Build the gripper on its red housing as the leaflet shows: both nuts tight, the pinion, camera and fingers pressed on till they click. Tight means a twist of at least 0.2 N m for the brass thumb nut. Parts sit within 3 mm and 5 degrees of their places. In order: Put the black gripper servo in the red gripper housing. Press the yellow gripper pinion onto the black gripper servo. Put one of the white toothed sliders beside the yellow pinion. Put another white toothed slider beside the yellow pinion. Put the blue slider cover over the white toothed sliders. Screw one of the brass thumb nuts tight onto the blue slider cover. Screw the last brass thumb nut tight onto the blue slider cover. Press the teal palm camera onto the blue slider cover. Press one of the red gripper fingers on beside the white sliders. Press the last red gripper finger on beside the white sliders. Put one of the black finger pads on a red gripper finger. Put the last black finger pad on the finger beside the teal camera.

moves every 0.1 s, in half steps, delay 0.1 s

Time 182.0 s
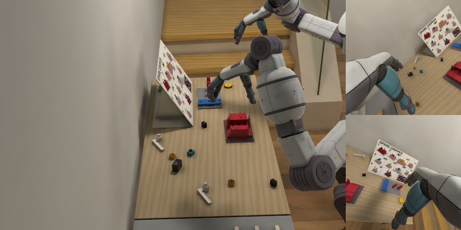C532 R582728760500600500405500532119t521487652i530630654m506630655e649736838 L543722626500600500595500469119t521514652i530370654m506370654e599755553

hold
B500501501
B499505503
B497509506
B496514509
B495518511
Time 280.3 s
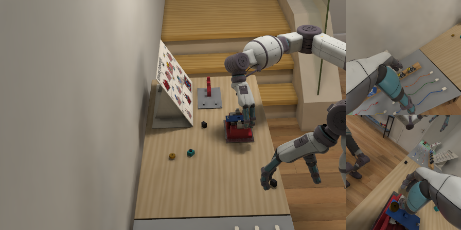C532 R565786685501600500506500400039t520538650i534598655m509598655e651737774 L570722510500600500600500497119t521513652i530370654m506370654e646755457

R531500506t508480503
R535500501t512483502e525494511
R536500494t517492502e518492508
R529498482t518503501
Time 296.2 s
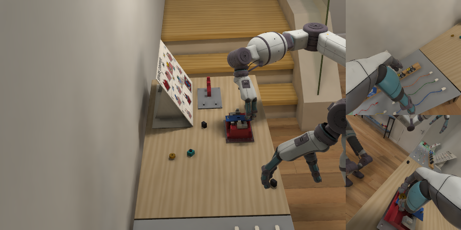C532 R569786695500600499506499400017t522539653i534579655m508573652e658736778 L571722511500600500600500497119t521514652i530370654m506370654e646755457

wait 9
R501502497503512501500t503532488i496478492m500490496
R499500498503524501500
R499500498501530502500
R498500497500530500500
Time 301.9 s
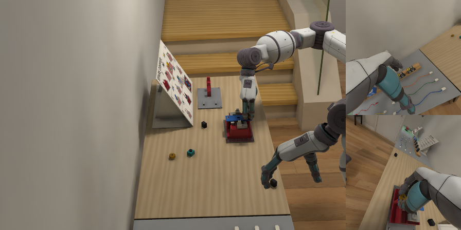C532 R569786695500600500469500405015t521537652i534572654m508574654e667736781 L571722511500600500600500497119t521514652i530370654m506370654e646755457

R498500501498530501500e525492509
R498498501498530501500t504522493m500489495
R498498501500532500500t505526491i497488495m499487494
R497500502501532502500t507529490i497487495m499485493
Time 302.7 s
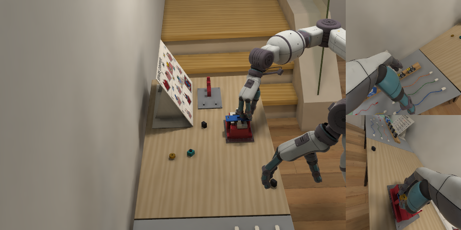C532 R569786694501600500430500429013t517538652i534570654m508574654e675735783 L571722510500600500600500497119t521514652i530370654m506370654e646755457

R497498502501516502500
R497498502500512500500
R495500503500512500500
R495500503501512502500t511531488
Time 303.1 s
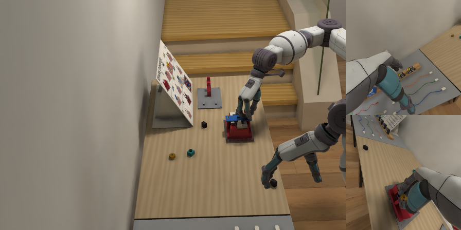C532 R569786694500600500423500437013t517538652i534569654m508574654e676735784 L571722511500600500600500497119t521514652i530370654m506370654e646755457

R497498502501512502500
R497498502500512500500
R495498503500512500500
R497498502500510500500
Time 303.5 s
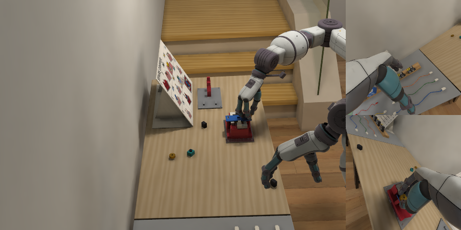C532 R569785694500600500418500443013t517538652i534570654m508574654e677735784 L571722511500600500600500497119t521514652i530370654m506370654e646755457

R497498502502512499500
R497498502502512499500t512531488i496486494m500484492
R497498502501512502500
R497498502501512502500
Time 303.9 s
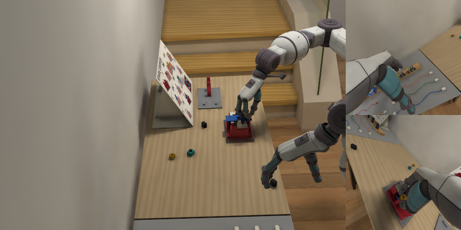C532 R569785694500600500414500449014t516538652i534570654m508574654e677735784 L571722511500600500600500497119t521514652i530370654m506370654e646755457

R497498502500512500500t513531489
R497498502500512500500
R497498502502512499500t514531488
R498498501502510499500t514532488m500487494e498492501
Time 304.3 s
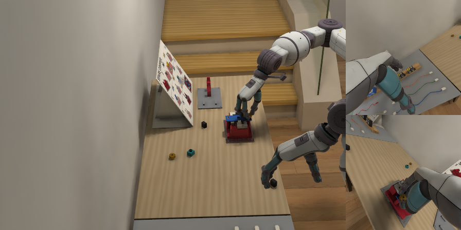C532 R569785695500600500410500456013t516538652i533571654m508573653e677735784 L571722511500600500600500497119t521514652i530370654m506370654e646755457

R498498501500512500500
R498498501500520500500
R498498501502528499500
R498498501503524501500t515532488i497484493
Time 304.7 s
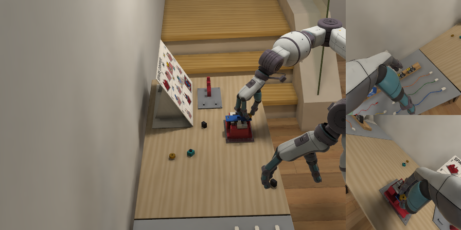C532 R569785695500600500406500467014t516538652i534571654m509573653e677734784 L571722511500600500600500497119t521514652i530370654m506370654e646755457

R498498501501516502500
R500500500500500500500
Rt516532488
hold
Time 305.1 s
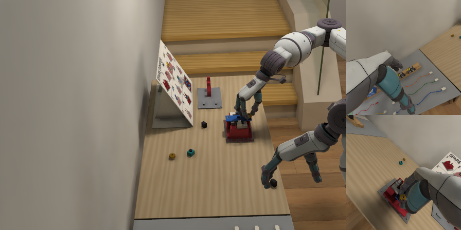C532 R569785695500600500404500473013t517538652i534571654m509573653e676734783 L571722511500600500600500497119t521514652i530370654m506370654e646755457

hold
Rt517532488i496484493
Rt516531489
Rt508515496i498492497m499494497
R500502500t499500500i500499500m500499500
Ri500501500m500501500
Rt501500500
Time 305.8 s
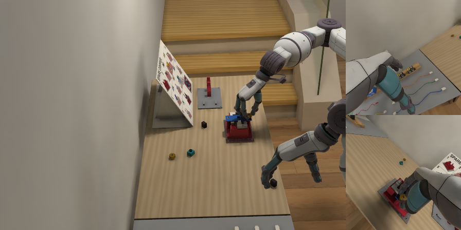C532 R569785695500600500404500472016t516536652i535571654m509574654e676734783 L571722511500600500600500497119t521514652i530370654m506370654e646755457

Rt502500500i500501500m500501500
Rt502499500i500502500m500501500
Rt502495500i500506500m500506500
Rt504492500i500513500m500511500
Rt504494500i500514500
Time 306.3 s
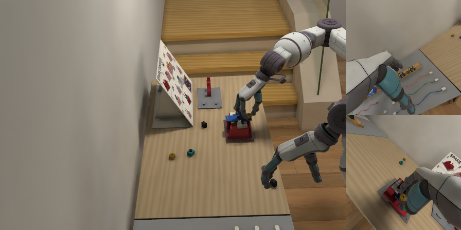C532 R569786695500600500404500473024t517533652i535576654m509578654e676734783 L571722511500600500600500497119t521514652i530370654m506370654e646755457

Rt503499501i499513500m500505501
Rt501502501i498508500
R499496498i498503500
R499490498t501501500i499500500
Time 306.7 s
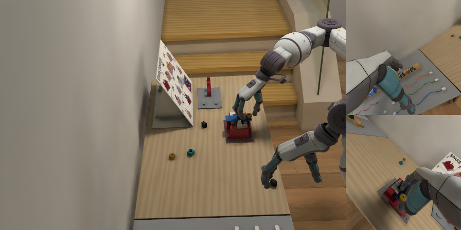C532 R569786695500600500404500473037t521530653i534591654m509585654e676734784 L571722511500600500600500497119t521514652i530370654m506370654e646755457

R491482496500506500500i500495501
R476474490500514500500t500498500i501496501m500502500
R456470479500524500500t500498500
R434470468500536500500t500499500i500499500m500501500
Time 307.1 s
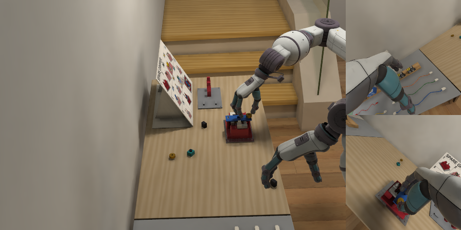C532 R565781693500600500402500480036t521530653i534587655m509586655e673733783 L571721511500600500600500497119t521514652i530370654m506370654e646755457

R416474460502546499500t500498500i500502500m500502500e382478451
R403480453502554499500t500501500i500500499m500499500e366474435
R397484450503558501500t500498500i500502500m500502500e364478424
R394490449504558503500i500501500e366480412
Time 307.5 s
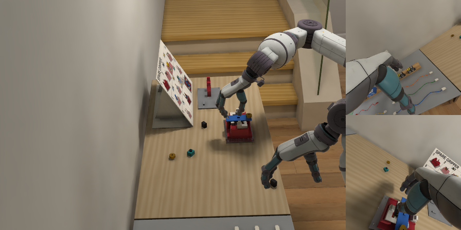C532 R546776685501600499401501517038t521529653i534587655m509587655e649730773 L571722511500600500600500497119t521514652i530370654m506370654e646755457

R396496448504558503500e373484403
R396498448503558501500e378488392
R394502449503558501500e389490386
R394504449504556503500e398492378
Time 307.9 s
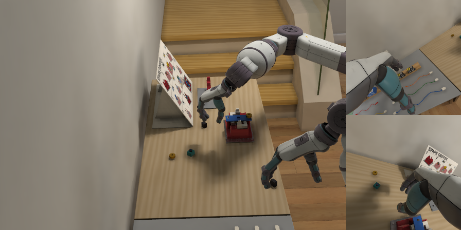C532 R524775674501600499418502557041t521527653i534588655m509589655e621726752 L571722511500600500600500497119t521514652i530370654m506370654e646755457

R397514450504556503500e404502368
R400526452504558503500e414510362
R404544455504558503500e422524356
R409554459502558503500e434530352
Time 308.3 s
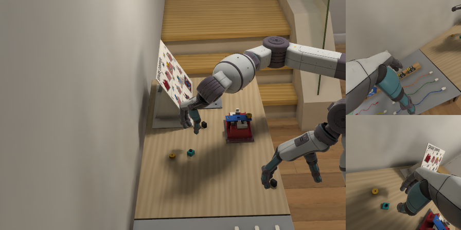C532 R501779664501600499449501586041t521527653i534588655m509589655e600726724 L571721511500600500600500497119t521514652i530370654m506370654e646755457

R422560466501554502500e447534355
R435552470504546503500
R454544475504536503500
R467530482502524503500
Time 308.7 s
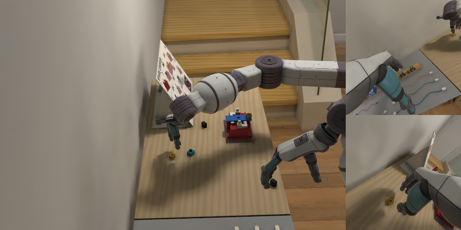C532 R485790656501600499485501599041t521527653i534588655m509589655e588733693 L571722511500600500600500497119t521514652i530370654m506370654e646755457

R482516492502512503500
hold
R498502501501502502500
hold
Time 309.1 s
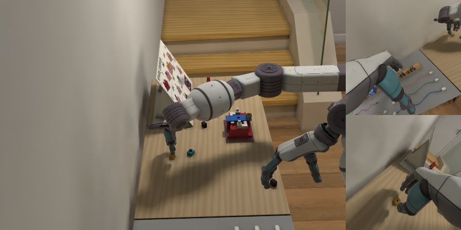C532 R482793655500600500493500600041t521527653i534588655m509589655e586736680 L571722511500600500600500497119t521514652i530370654m506370654e646755457

hold
hold
hold
R498510501
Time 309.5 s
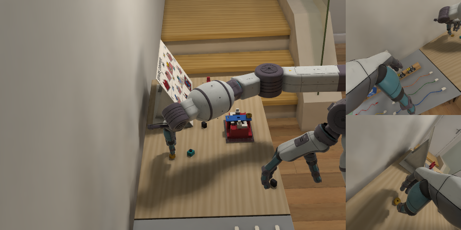C532 R482793655500600500494500600041t521527653i534588655m509589655e586736680 L571722510500600500600500497119t521514652i530370654m506370654e646755457

R497520499500498500500
R500532496
R500536496
R501532497
